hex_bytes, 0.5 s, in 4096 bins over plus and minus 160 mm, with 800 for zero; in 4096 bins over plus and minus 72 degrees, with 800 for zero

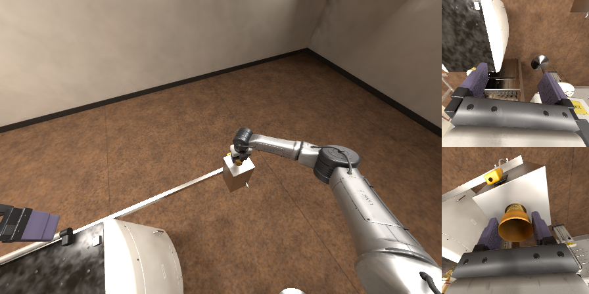R 96 688 374, 0 100 0, 97 0 25, 57. L -334 273 6, 0 100 0, 97 0 25, 94. Head -14 57. Camera 1834, 0 84 54, 100 0 0

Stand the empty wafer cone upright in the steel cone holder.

7F87FD8D580080080067A800800800800800800000800800
